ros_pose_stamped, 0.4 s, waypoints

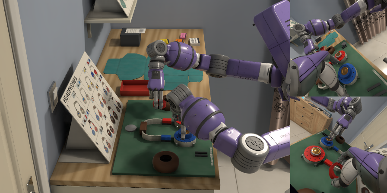R 624 -102 86, 0 2 -100, 2 100 2, 47, tips 15 15 124, 24 77 125, 6 76 125, -10 43 56. L 528 88 93, 1 -4 -100, -3 100 -4, 96, tips 15 12 123, 23 -104 125, 7 -106 125, -10 -41 66. Base. Camera 537 1467 988, 8 -87 -48, -100 -8 -3
right_pose: {position: {x: 0.6243, y: -0.1018, z: 0.0864}, orientation: {x: 0.010, y: 1.000, z: 0.012, w: 0.002}}
right_gripper: {position: 0.0468}
right_thumb: {thumb_x: 0.0151, thumb_y: 0.0146, thumb_z: 0.1244}
right_index: {index_x: 0.0240, index_y: 0.0767, index_z: 0.1251}
right_middle: {middle_x: 0.0060, middle_y: 0.0760, middle_z: 0.1247}
right_ring: {ring_x: -0.0098, ring_y: 0.0430, ring_z: 0.0558}
left_pose: {position: {x: 0.5279, y: 0.0877, z: 0.0926}, orientation: {x: -0.013, y: 1.000, z: -0.020, w: 0.003}}
left_gripper: {position: 0.0960}
left_thumb: {thumb_x: 0.0153, thumb_y: 0.0123, thumb_z: 0.1230}
left_index: {index_x: 0.0232, index_y: -0.1042, index_z: 0.1248}
left_middle: {middle_x: 0.0066, middle_y: -0.1061, middle_z: 0.1254}
left_ring: {ring_x: -0.0099, ring_y: -0.0406, ring_z: 0.0658}
base: {forward: 0.0000, left: 0.0000, turn_left: 0.000}

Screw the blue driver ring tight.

right_pose: {position: {x: 0.5699, y: -0.0771, z: 0.0850}, orientation: {x: -0.071, y: 0.997, z: 0.003, w: -0.002}}
right_gripper: {position: 0.0319}
right_thumb: {thumb_x: 0.0161, thumb_y: 0.0297, thumb_z: 0.1224}
right_index: {index_x: 0.0227, index_y: 0.0687, index_z: 0.1238}
right_middle: {middle_x: 0.0059, middle_y: 0.0687, middle_z: 0.1233}
right_ring: {ring_x: -0.0098, ring_y: 0.0431, ring_z: 0.0558}
left_pose: {position: {x: 0.5551, y: 0.1493, z: 0.0958}, orientation: {x: -0.256, y: 0.966, z: -0.015, w: 0.008}}
left_thumb: {thumb_x: 0.0152, thumb_y: 0.0128, thumb_z: 0.1236}
left_index: {index_x: 0.0232, index_y: -0.1062, index_z: 0.1247}
left_middle: {middle_x: 0.0067, middle_y: -0.1063, middle_z: 0.1254}
left_ring: {ring_x: -0.0099, ring_y: -0.0409, ring_z: 0.0657}
base: {forward: 0.0000, left: 0.0001, turn_left: 0.000}
